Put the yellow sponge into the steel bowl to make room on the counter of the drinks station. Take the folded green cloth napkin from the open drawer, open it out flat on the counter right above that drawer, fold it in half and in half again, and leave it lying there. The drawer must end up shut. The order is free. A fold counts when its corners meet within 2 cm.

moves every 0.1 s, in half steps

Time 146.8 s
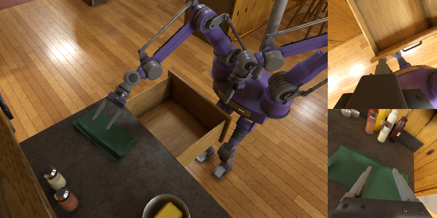C550 R430708403445546431417471547061e542631494 L578717446483598494467500594000e686622452

R509516477449530472500 L545586544
R507514483457526477500 L526596529
R505510488468520483500 L510598515
R503506492484510490500 L498582501
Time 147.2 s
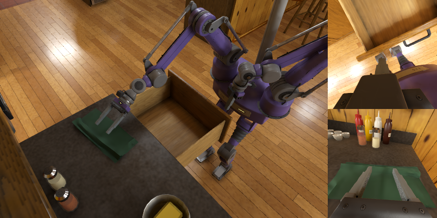C550 R431710400439535429424499565061e541634491 L583737451483598494467500594000e677618447

L493558495
L495532494
R501500502
hold
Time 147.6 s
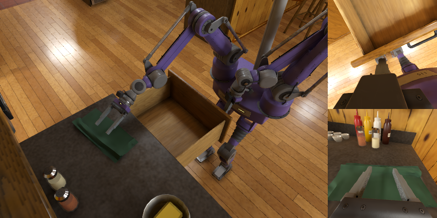C550 R431710400439534429424500565061e541634491 L582743450484598494467500594000e661613448

hold
R494516492
R487532484
R490536485500502500500 L500500500
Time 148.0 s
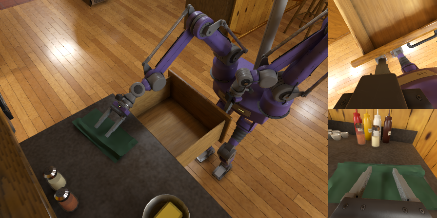C550 R429715398438534429424500565061e539636489 L582743450484598494467500594000e662614448

R496530493
R499518498
hold
hold
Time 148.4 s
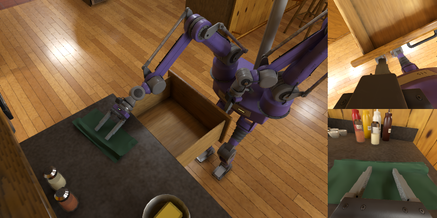C550 R429718397438534429425500566061e537639487 L582743450484598494467500594000e662614448

hold
hold
R500504500
hold
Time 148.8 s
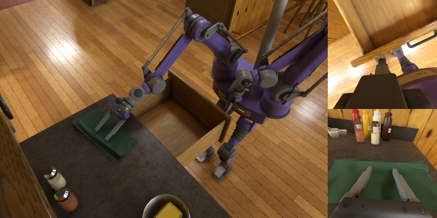C550 R429718397438534429425500566061e537639487 L582743450484598494467500594000e662614448

hold
R501500502500500500490
R501502502500500500490
R501502502500500500490
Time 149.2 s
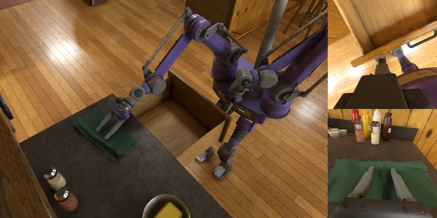C550 R429718397438534429425500566052e537639487 L582743450484598494467500594000e662614448

R501502502500500500490
R501502502500500500490
R502502504500500500490
R502502504500500500490
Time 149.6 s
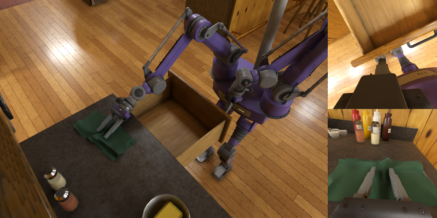C550 R430718398438534429425500566033e537639487 L582743450484598494467500594000e662614448

R501502502502500499490
R501504502502500499490
R503504501500498500490
R503504501500498500490
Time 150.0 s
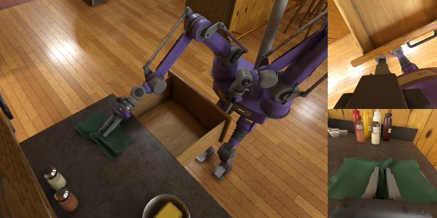C550 R430718398438533429425500566014e537639488 L582743450484598494467500594000e662614448

R500504500502500499490
R498504501502500499494
R500504500500500500495
hold
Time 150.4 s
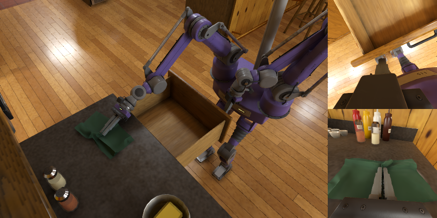C550 R430718399438533429425500566003e537639488 L582743450484598494467500594000e662614448

R499504498502500499500
hold
R500504500
R500492500
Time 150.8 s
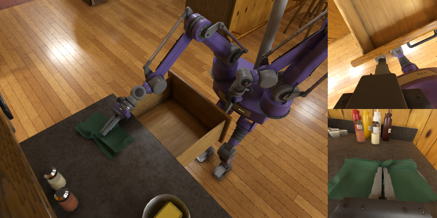C550 R430718398438534429425500566003e537639488 L582743450484598494467500594000e662614448

R498472501
R496450502
R496436502
R496436502
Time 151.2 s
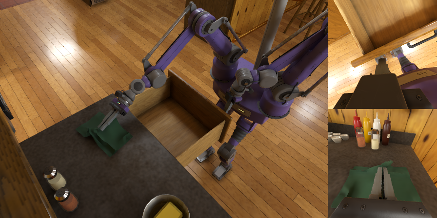C550 R430707399438534429425500566003e540634490 L582743450484598494467500594000e662614448

R496446502
R498464501
hold
R500498500
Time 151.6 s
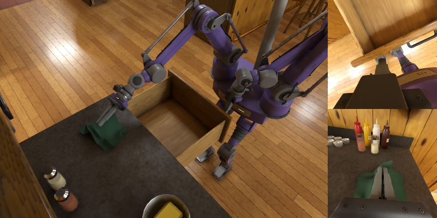C550 R429701399438534429425500566003e543631492 L582743450484598494467500594000e662614448

R500500500
hold
R493488508
R482468521
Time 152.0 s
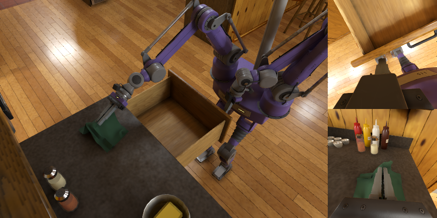C550 R428699400438534429425500566003e544631493 L582743450484598494467500594000e662614448

R463460542
R445464558
R429474571
R422484575
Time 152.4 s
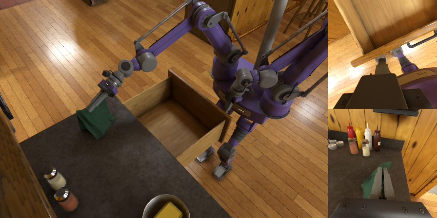C550 R416692413438534429425500566003e541630497 L582743450484598494467500594000e662614448

R420488576
R420488576
R421490577
R421490577
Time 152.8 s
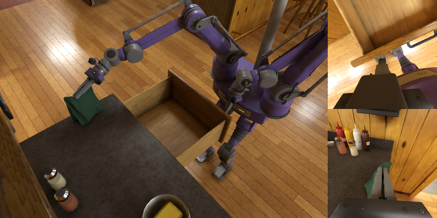C550 R399690430438534429425500566003e533635502 L582743450484598494467500594000e662614448

R422498575
R426512570
R445542551
R479578520
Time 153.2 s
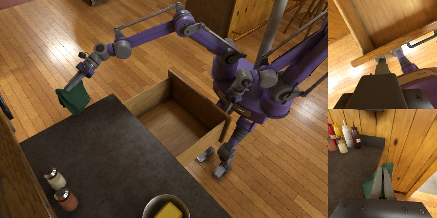C550 R385696443438534429424500566003e523645506 L582743450484598494467500594000e662614448

R518586486
R553564454
R575538436
R585524429
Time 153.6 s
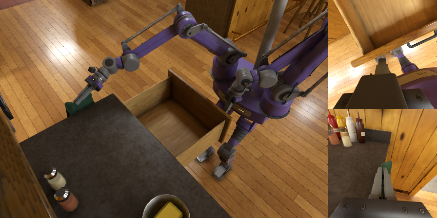C550 R397708433438534429425500566003e524644502 L582743450484598494467500594000e662614448

R585516429
R584512427
R584510427
R584508427
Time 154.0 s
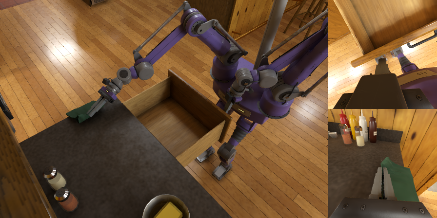C550 R415711417438534429425500566003e533638496 L582743450484598494467500594000e662614448

R579510432
R571512441
R563514447
R557516450
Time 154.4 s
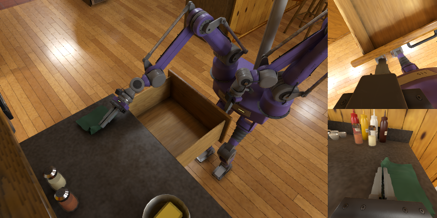C550 R430714404438534429425500566003e539635492 L582743450484598494467500594000e662614448

R551518455
R545516461
R532512474
R514506488
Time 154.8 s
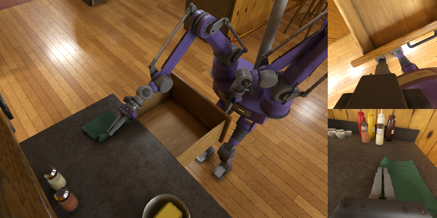C550 R438716397438534429425500566003e541635488 L582743450484598494467500594000e662614448

hold
hold
hold
R501474502500496500500
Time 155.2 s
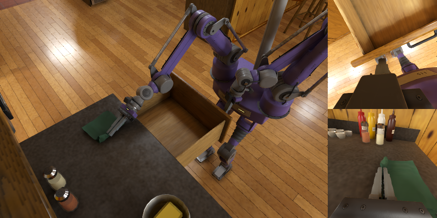C550 R438716397438534429424500566003e541635488 L582743450484598494467500594000e662614448

R503446505500494500500
R509424509500490500500
R518414509500486500500
R531422508500474500500
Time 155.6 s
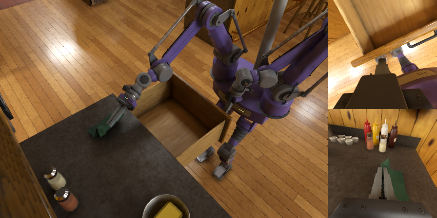C550 R441700398445535424419500558003e548628494 L582743450484598494467500594000e662614448

R546438510500462500500
R557450511497456499500
R565456511497452499500
R569462511498450501500
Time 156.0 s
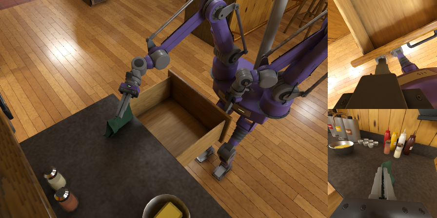C550 R454689401473534410404500529003e552623501 L582743450484598494467500594000e662614448

R572468512500450500500
R577474514500452500500
R579482517500452500500
R583492517500450500500
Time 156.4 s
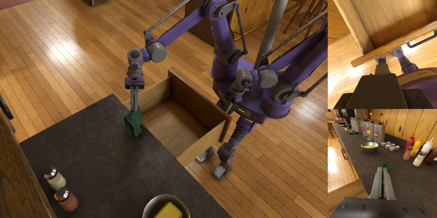C550 R471683404506534406400500493003e553622503 L582743450484598494467500594000e662614448

R583500517500450500500
R583504517499450498500
R586508518501450497500
R582514518502450499500
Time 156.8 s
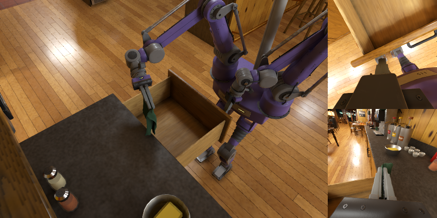C550 R490684408540534415409500458003e551623502 L582743450484598494467500594000e662614448

R571524515502454499500
R548550511502470499500
R527578504
R501588493
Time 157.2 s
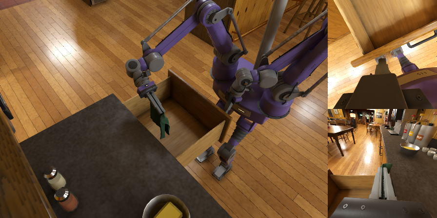C550 R499696409554534423418500442003e546627499 L582743450484598494467500594000e662614448

R477582482
R450560465500502500500
R430536453501504502500
R423522448501506502500
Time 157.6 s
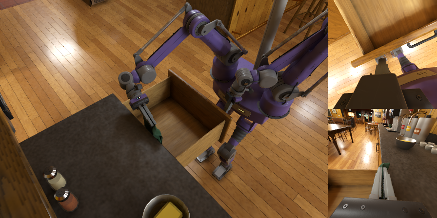C550 R487708401553534422417500444003e535637493 L582743450484598494467500594000e662614448

R421516449500508500500
R421512453500514500500
R419512457500518500500
R418510459500518500500
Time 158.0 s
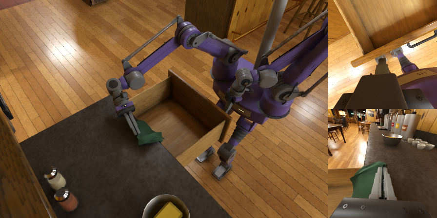C550 R469711392545534418412500452003e527649488 L582743450484598494467500594000e662614448

R419512461500518500500
R425514465500518500500
R432514470500516500500
R437514474498514501500
